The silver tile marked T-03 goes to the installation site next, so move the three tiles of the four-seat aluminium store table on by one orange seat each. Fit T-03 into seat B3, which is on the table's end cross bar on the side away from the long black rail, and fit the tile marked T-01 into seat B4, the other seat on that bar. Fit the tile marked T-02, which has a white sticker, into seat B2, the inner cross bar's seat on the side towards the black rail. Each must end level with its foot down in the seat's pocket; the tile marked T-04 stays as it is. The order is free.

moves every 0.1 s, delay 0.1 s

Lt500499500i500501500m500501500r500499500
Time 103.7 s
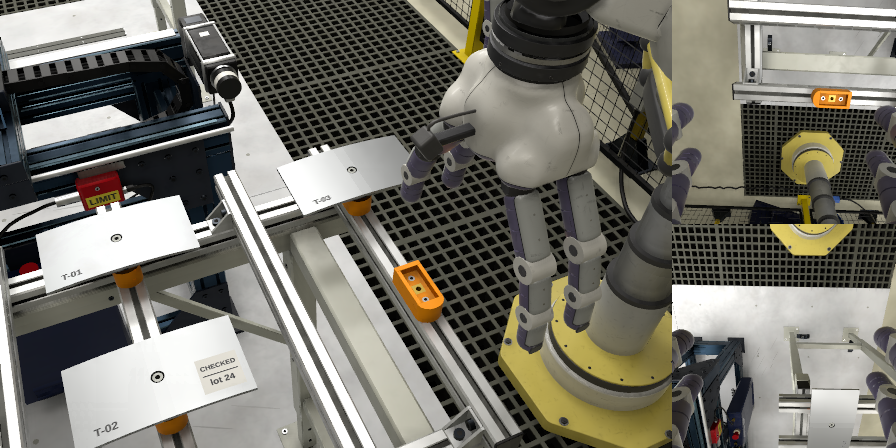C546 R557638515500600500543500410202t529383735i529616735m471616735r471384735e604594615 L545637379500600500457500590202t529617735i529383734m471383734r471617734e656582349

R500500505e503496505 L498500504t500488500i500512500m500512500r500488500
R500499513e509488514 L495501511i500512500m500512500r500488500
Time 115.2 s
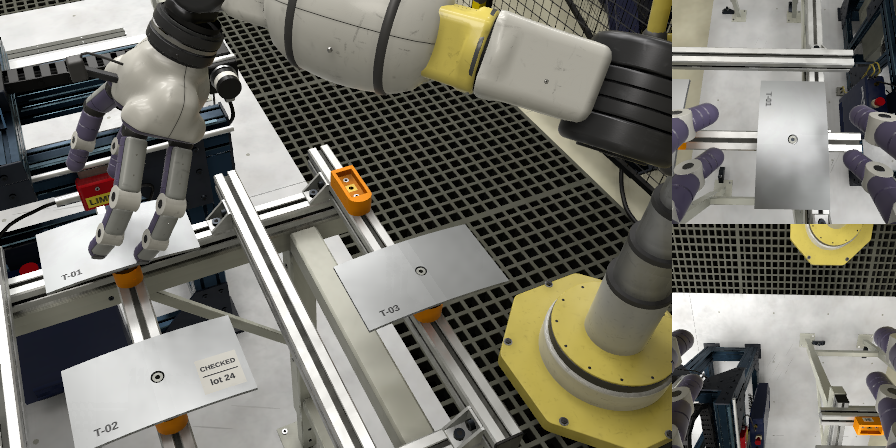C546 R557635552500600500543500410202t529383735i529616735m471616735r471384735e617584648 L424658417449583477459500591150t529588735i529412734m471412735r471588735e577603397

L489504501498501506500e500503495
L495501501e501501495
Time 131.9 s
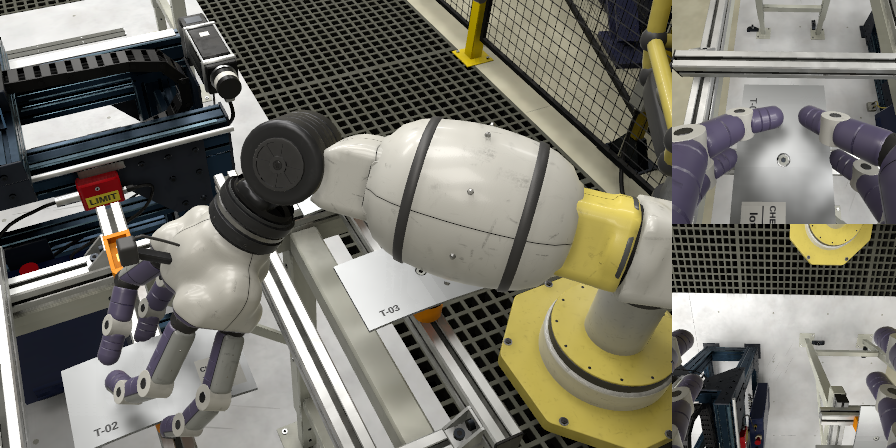C546 R557635552500600500543500410202t529383735i529616735m471616735r471384735e617584648 L445674361443579475460500592013t529527729i529488726m471431734r471568734e606615350

Lt500501500
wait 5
L501495500
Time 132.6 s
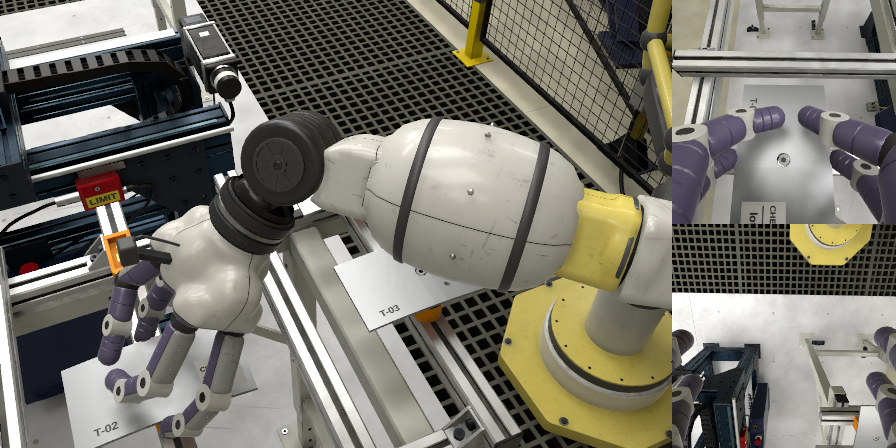C546 R557635552500600500543500410202t529383735i529616735m471616735r471384735e617584648 L445674361444579475460500592013t529527730i529488726m471431734r471568734e606615350

L501490501
L500482502
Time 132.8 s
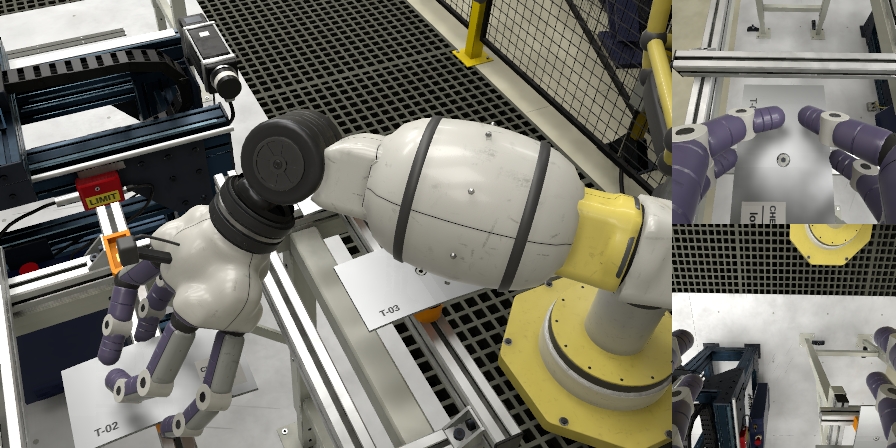C546 R557635552500600500543500410202t529383735i529616735m471616735r471384735e617584648 L445672360443579475460500592013t529527730i529488726m471431734r471568735e606615350

L498476505
L493477516
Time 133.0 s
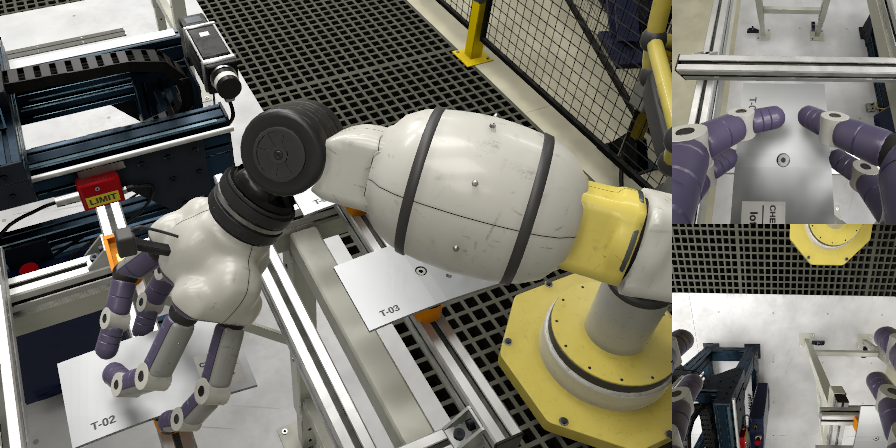C546 R557635552500600500543500410202t529383735i529616735m471616735r471384735e617584648 L444667362443579476460499592013t529527730i529488726m471431734r471568735e606613351

L488483528e484488521
L484491538e478490526
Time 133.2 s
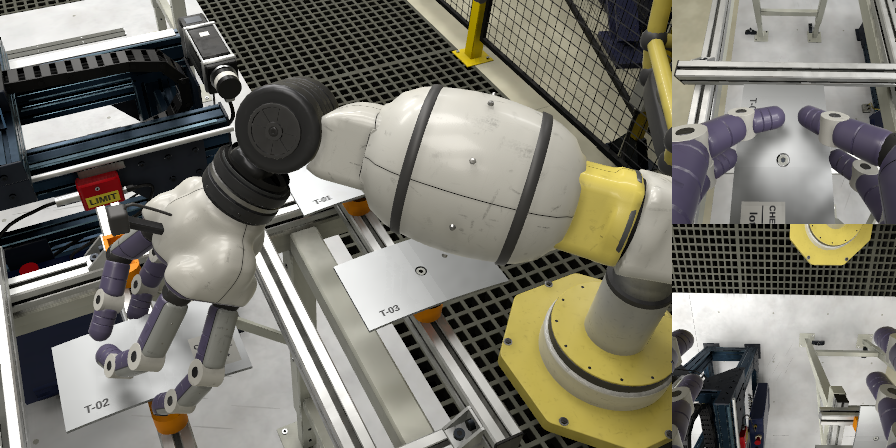C546 R557635552500600500543500410202t529383735i529616735m471616735r471384735e617584648 L441664369444579476460499592013t529527730i529488726m471431734r471568735e602610355

L481497543e476489530
L479498548r500471496e475489533
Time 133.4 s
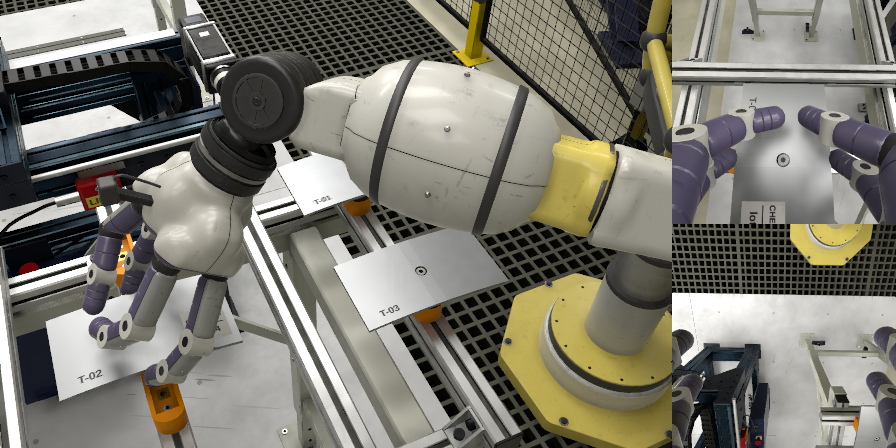C546 R557635552500600500543500410202t529383735i529616735m471616735r471384735e617584648 L438664376444579475460500592013t529527730i529488726m471431734r471568735e597608362

L478498551e474490535
L479498550e475493536
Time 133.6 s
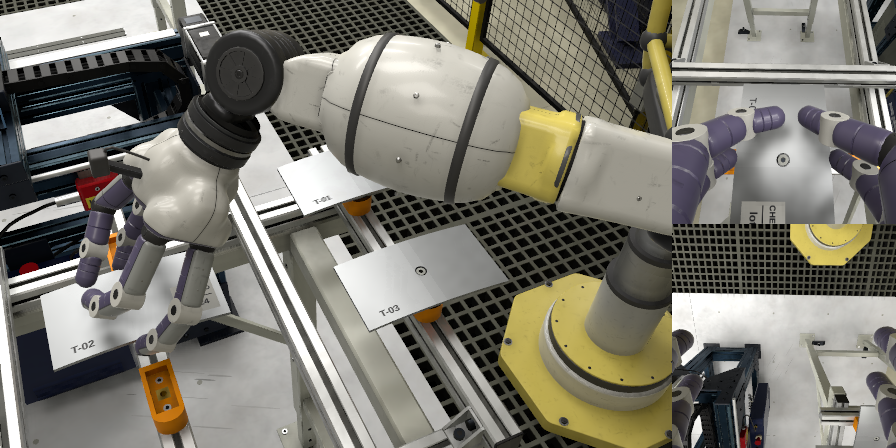C546 R557635552500600500543500410202t529383735i529616735m471616735r471384735e617584647 L433664387444579475459500591013t529527730i529488726m471431734r471568734e591606370

L479498547e477494536
L481499545e478497534
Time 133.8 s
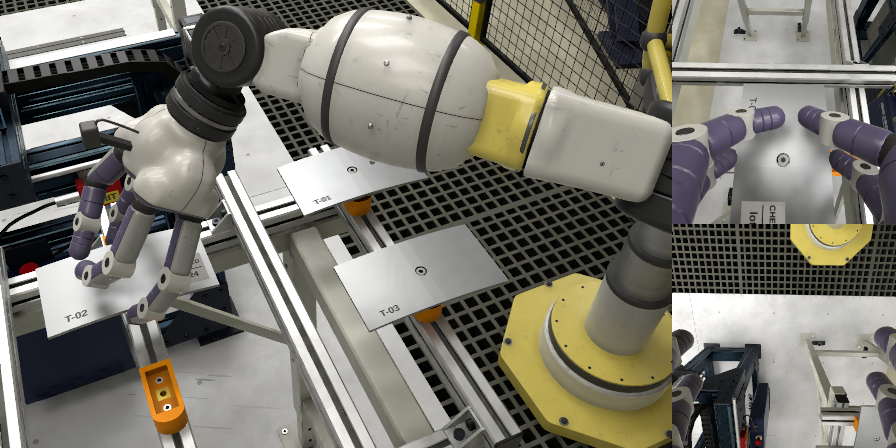C546 R557635552500600500543500410202t529383735i529616735m471616735r471384735e617584647 L428664398444579475459500591013t529527730i529488726m471431734r471568734e585605379

L483500541e481499530
L486502534
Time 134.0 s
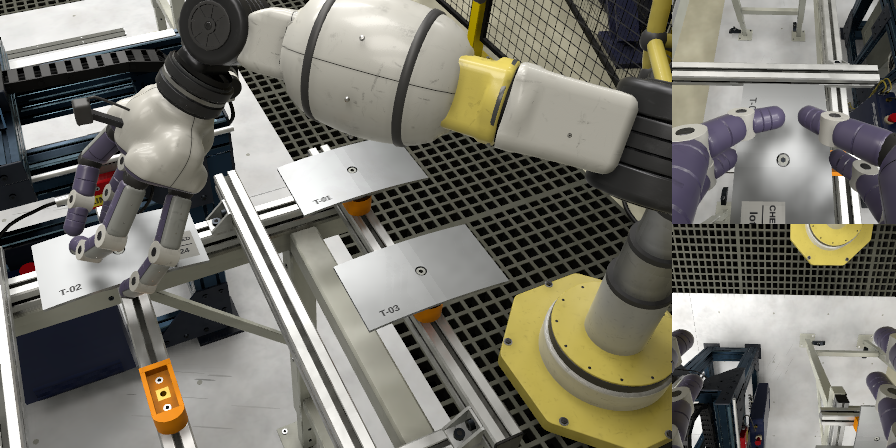C546 R557635552500600500543500410202t529383735i529616735m471616735r471384735e617584648 L423664409444579475459500591013t529527730i529489726m471431734r471568734e581605386

L487504529
L491507521
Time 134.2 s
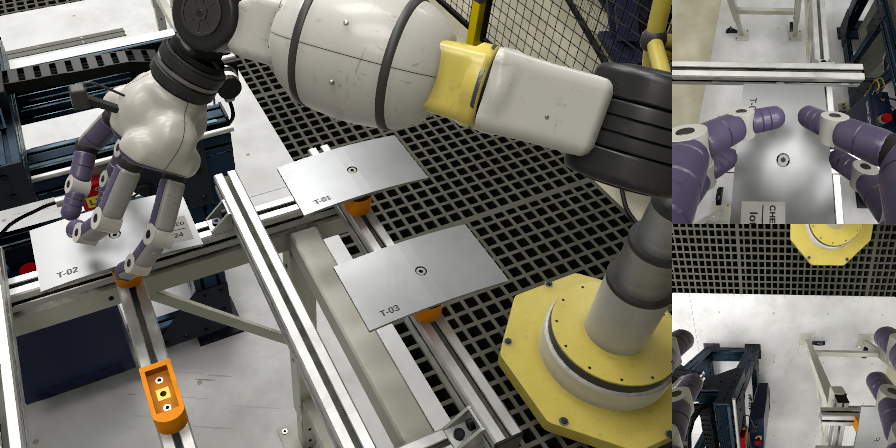C546 R557635552500600500543500410202t529383735i529616735m471616735r471384735e617584648 L421665414444579475459500591013t529527730i529489726m471431734r471568734e577605392

L494509514
L498509506
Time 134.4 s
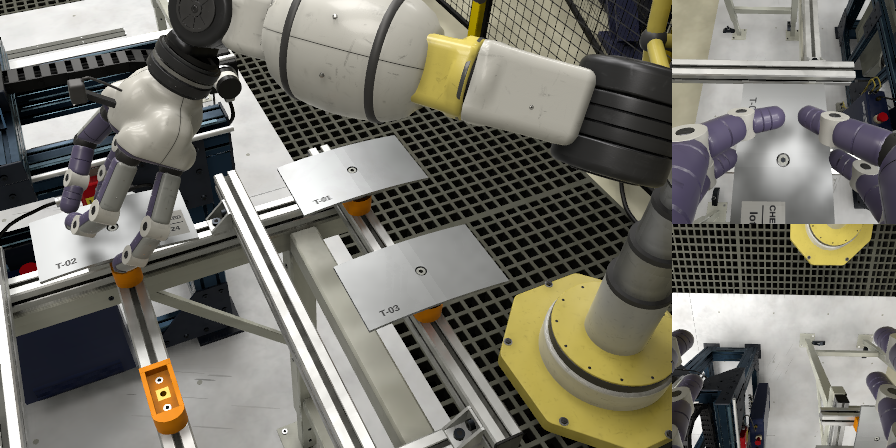C546 R557635552500600500543500410202t529383735i529616735m471616735r471384735e617584648 L419667417444579475459500591013t529527730i529489726m471431734r471568734e576606394

L500507501
L501503499
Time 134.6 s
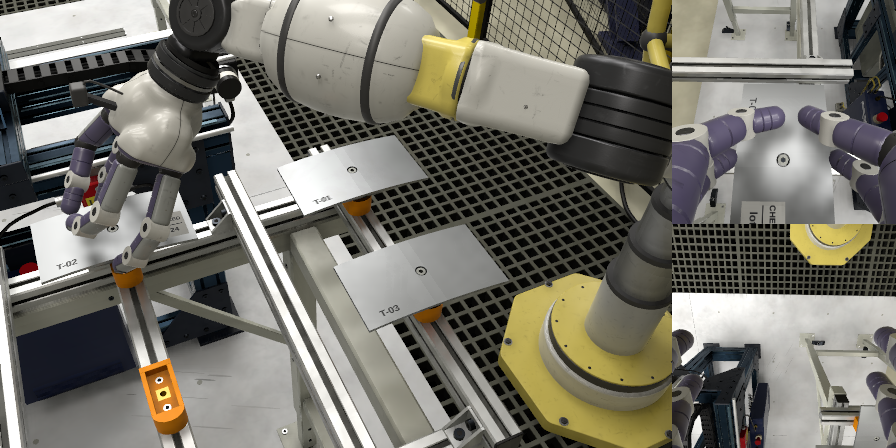C546 R557635552500600500543500410202t529383735i529616735m471616735r471384735e617584648 L419670418444579475459500591013t529527730i529489726m471431734r471568734e576606394

hold
L501498501
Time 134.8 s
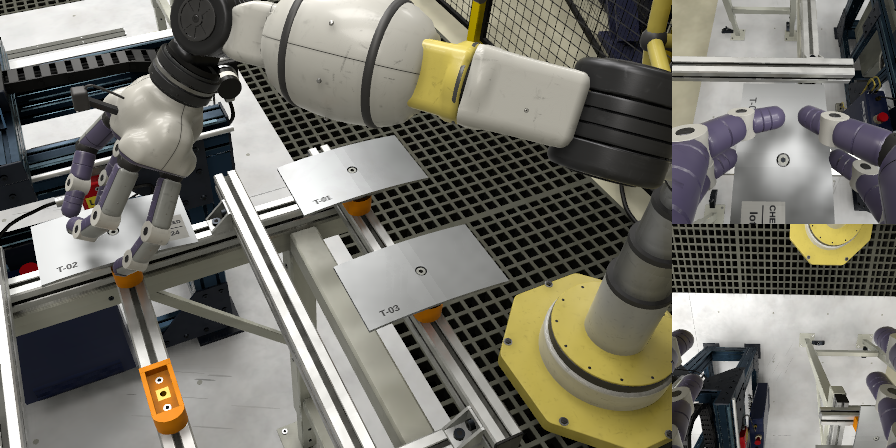C546 R557635552500600500543500410202t529383735i529616735m471616735r471384735e617584648 L419670417443579475460500591013t529527730i529489726m471431734r471568734e576606394

hold
hold
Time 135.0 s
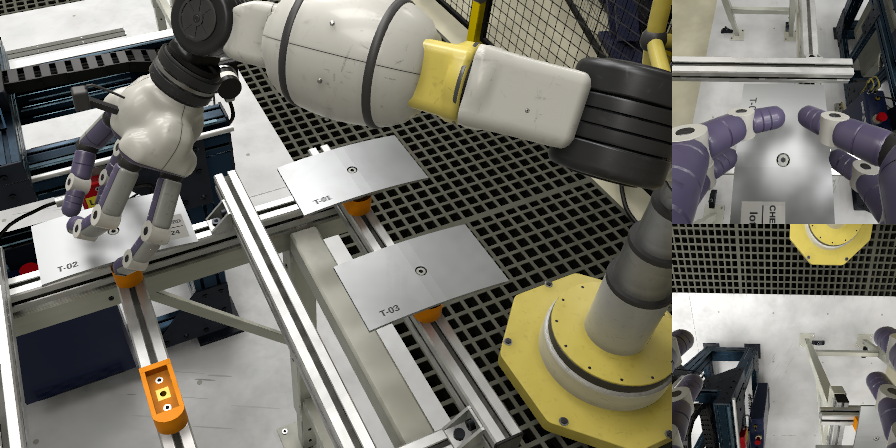C546 R557635552500600500543500410202t529383735i529616735m471616735r471384735e617584648 L419670418443579475460500592013t529527730i529489726m471431734r471568734e576606394

hold
hold
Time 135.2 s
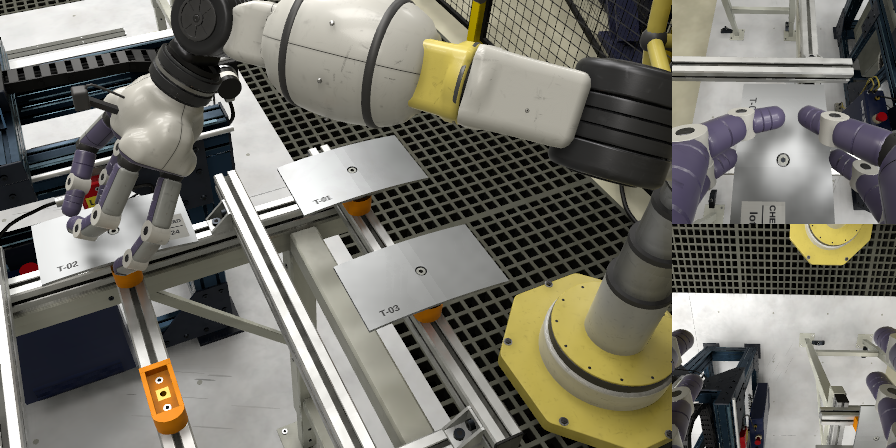C546 R557635552500600500543500410202t529383735i529616735m471616735r471384735e617584648 L419670418443579475460500592013t529527730i529489726m471431734r471568734e576606394

hold
hold
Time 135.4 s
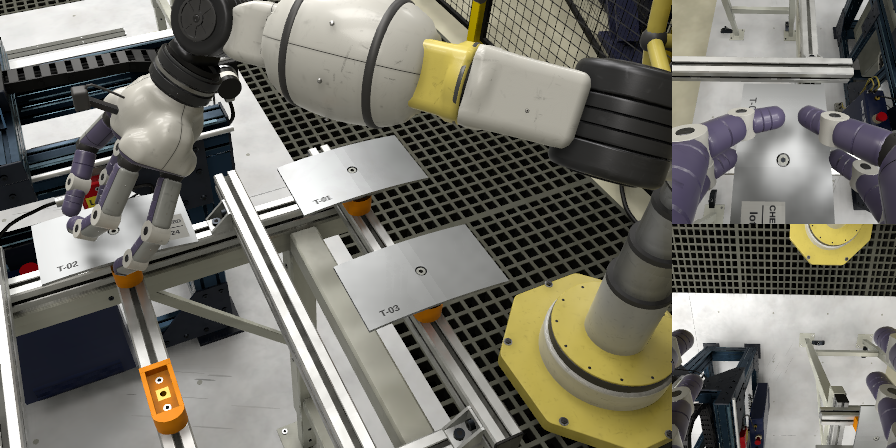C546 R557635552500600500543500410202t529383735i529616735m471616735r471384735e617584648 L419670418443579475460500592013t529527730i529489726m471431734r471568734e576606393

hold
hold
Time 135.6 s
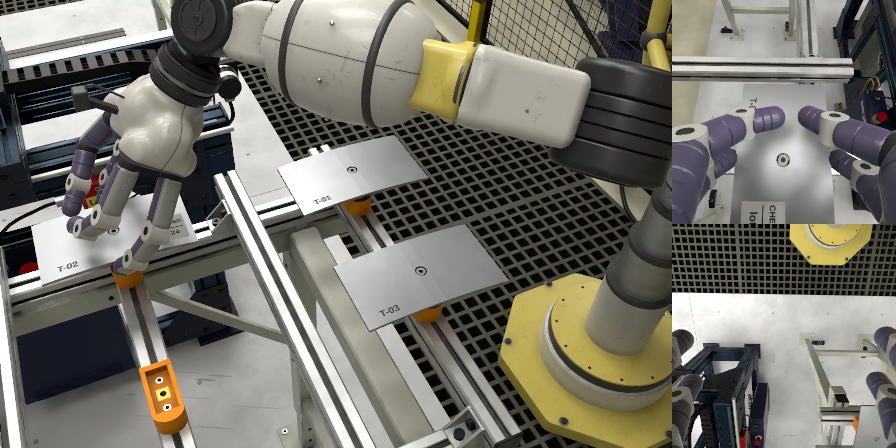C546 R557635552500600500543500410202t529383735i529616735m471616735r471384735e617584648 L419670418443579475460500592013t529527730i529489726m471431734r471568734e576606393

hold
hold
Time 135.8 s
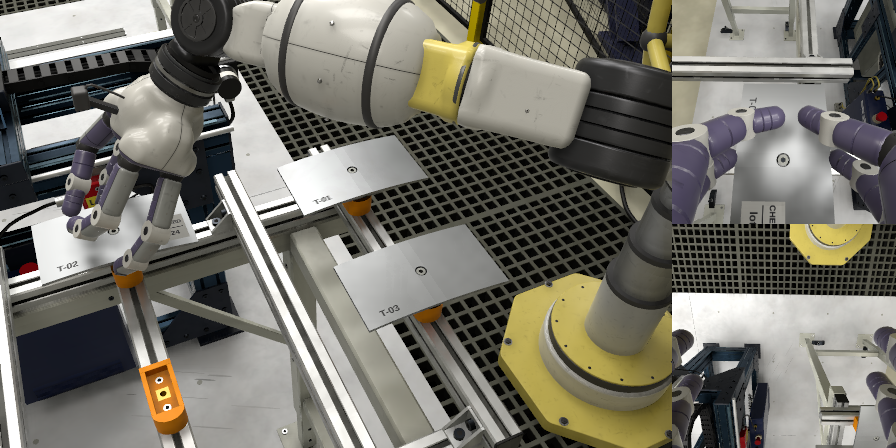C546 R557635552500600500543500410202t529383735i529616735m471616735r471384735e617584648 L419670418443579475460500592013t529527730i529489726m471431734r471568734e576606393

hold
hold
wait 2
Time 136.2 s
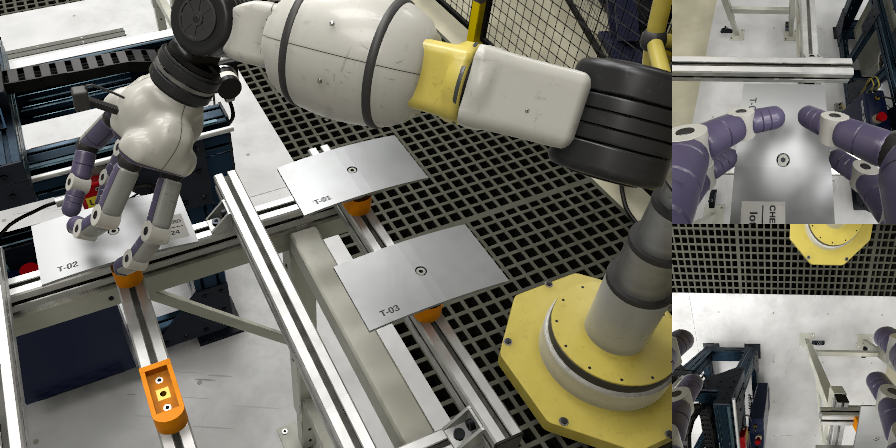C546 R557635552500600500543500410202t529383735i529616735m471616735r471384735e617584648 L419670418443579475460500592013t529527730i529489726m471431734r471568734e576606393

hold
L500499500501500498500
L500500500501500497500
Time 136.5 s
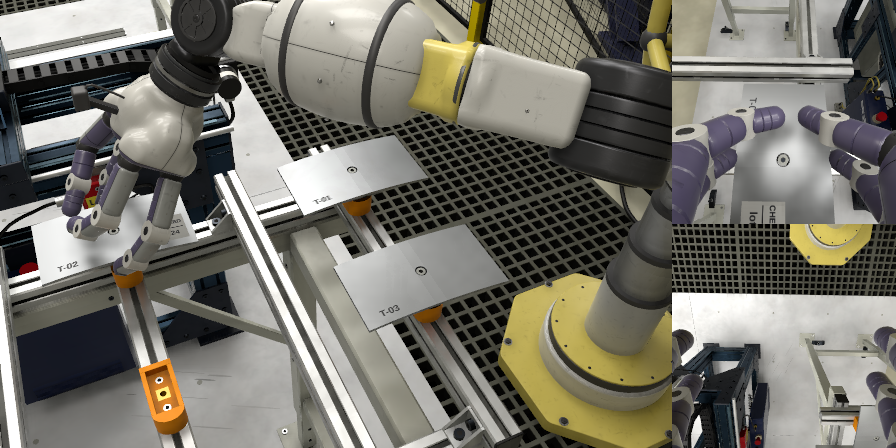C546 R557635552500600500543500410202t529383735i529616735m471616735r471384735e617584648 L419670418444579476460500592013t529527730i529489726m471431734r471568734e576606394

L499501500
L500502499
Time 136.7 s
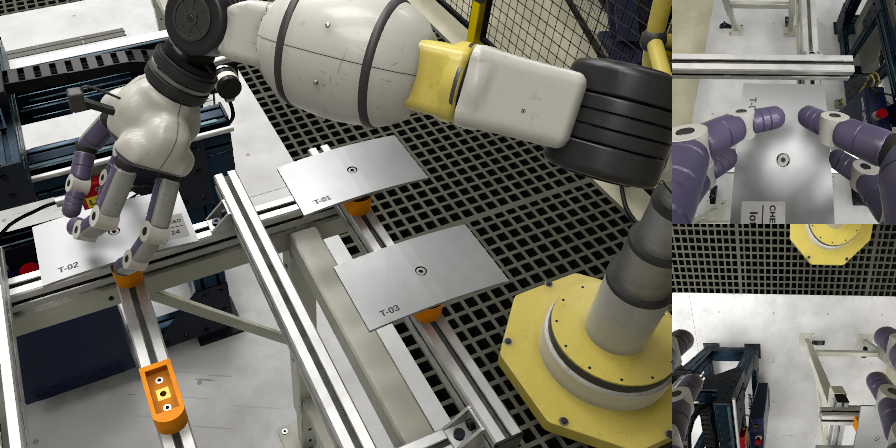C546 R557635552500600500543500410202t529383735i529616735m471616735r471384735e617584648 L419671418445580476460500592013t529527730i529489726m471431734r471568734e575607395

L501502500
L501501500
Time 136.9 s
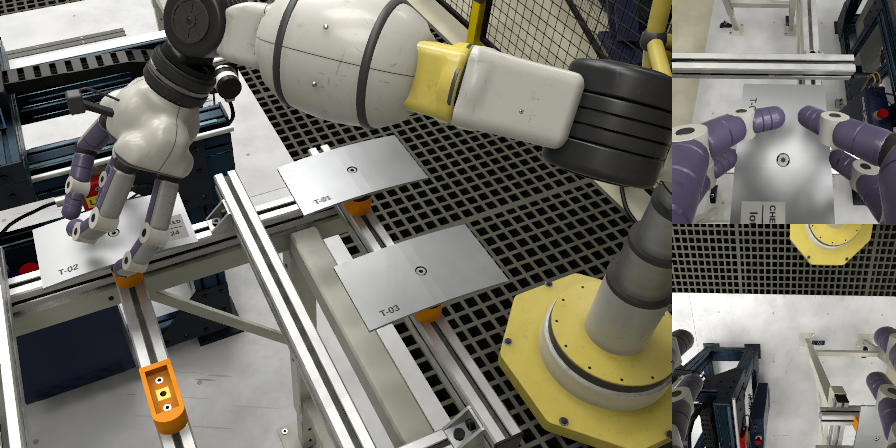C546 R557635552500600500543500410202t529383735i529616735m471616735r471384735e617584648 L419671417445580476460500592013t529527730i529489726m471431734r471568734e575607395

L501501500
L501501500
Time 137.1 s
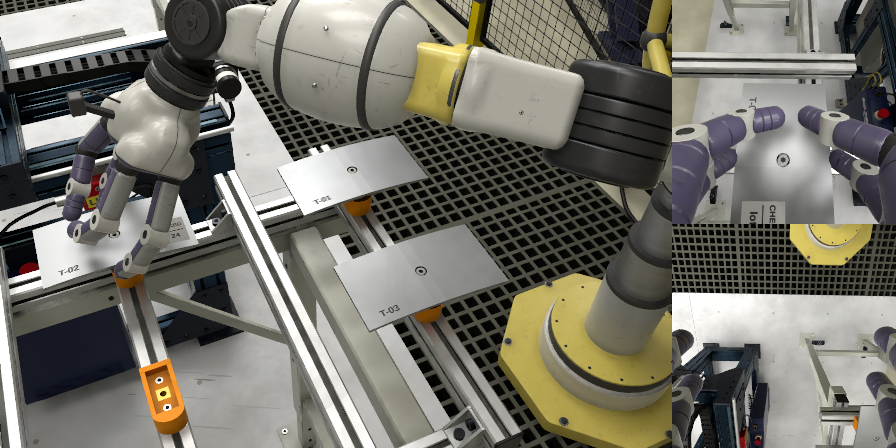C546 R557635552500600500543500410202t529383735i529616735m471616735r471384735e617584648 L419672417445580476460500592013t529527730i529489726m471431734r471568734e575607394

L500501500
L500501500
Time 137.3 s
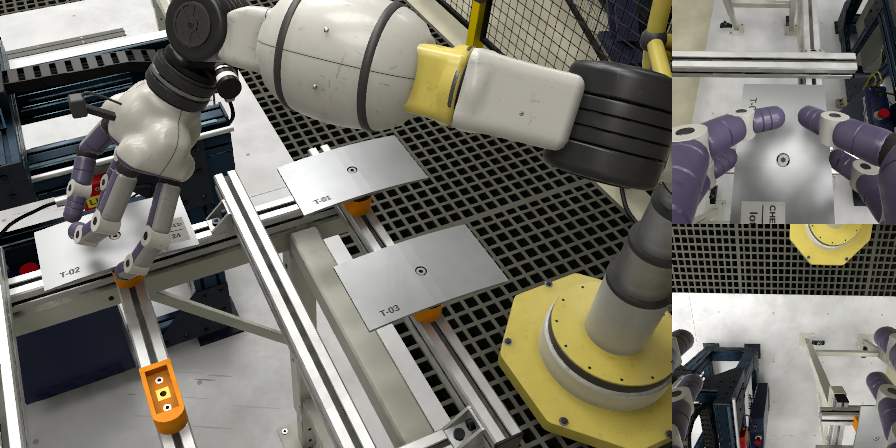C546 R557635552500600500543500410202t529383735i529616735m471616735r471384735e617584648 L419673417445580476460500592013t529527730i529489726m471431734r471568734e575607394

L501503500
L501504500
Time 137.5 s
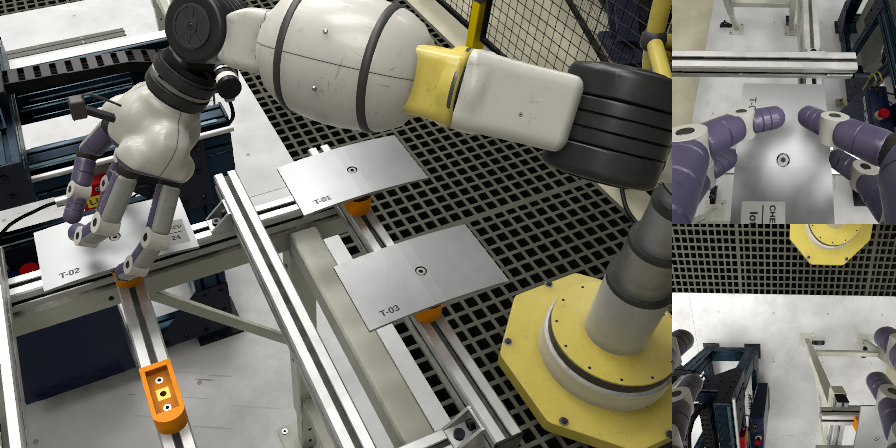C546 R557635552500600500543500410202t529383735i529616735m471616735r471384735e617584648 L419674417445580476460500592013t529527730i529489726m471431734r471568734e575608394

L500504500
L500503501
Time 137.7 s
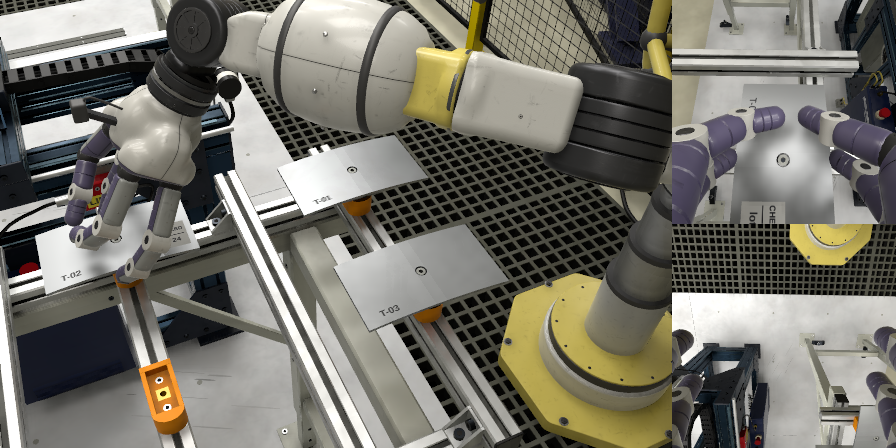C546 R557635552500600500543500410202t529383735i529616735m471616735r471384735e617584648 L419674417445580476460500592013t529527730i529489726m471431734r471568734e575608394

hold
L500503500
L500500500
hold
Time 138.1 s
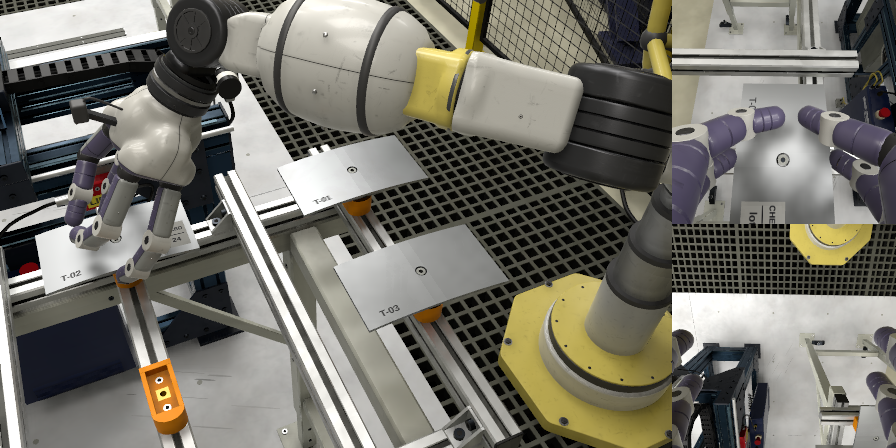C546 R557635552500600500543500410202t529383735i529616735m471616735r471384735e617584648 L419674417445580476460500592013t529527730i529489726m471431734r471568734e575608394

hold
hold
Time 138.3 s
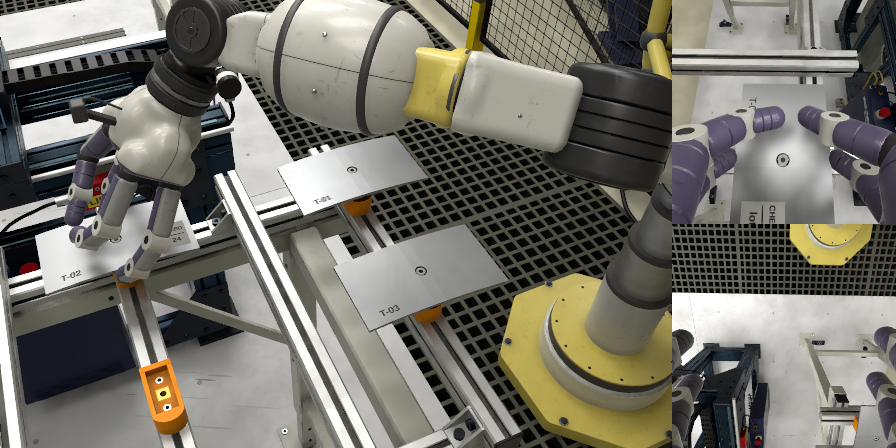C546 R557635552500600500543500410202t529383735i529616735m471616735r471384735e617584648 L419674417445580476460500592013t529527730i529489726m471431734r471568734e575608394

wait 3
L500501500t500506502i500491503m500525498r500476498
Lt500529506i500463509m500507501r500495501
Lt500548506i500438510m500488501r500514501
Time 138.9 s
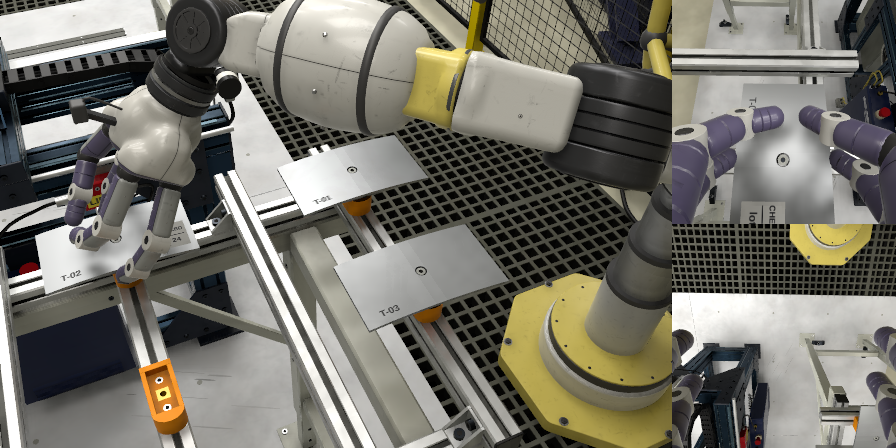C546 R557635552500600500543500410202t529383735i529616735m471616735r471384735e617584648 L419674417445580476460500592051t529545734i529468733m471430735r471569735e575608394

Li500435505m500482500r500519500
L500501500t500533499i500456499m500480499r500521499
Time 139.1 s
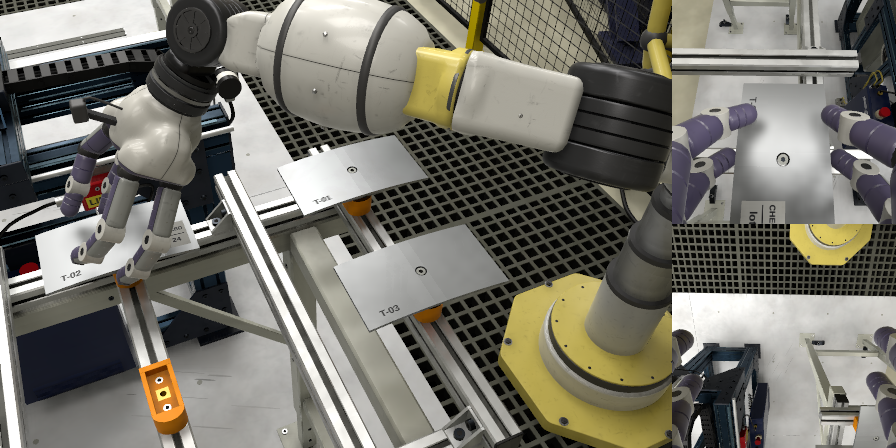C546 R557635552500600500543500410202t529383735i529616735m471616735r471384735e617584648 L419674418446580476460500592112t529571736i529433737m471422736r471578736e575608394

L500499500m500489499r500511499
L500493500m500497500r500503500
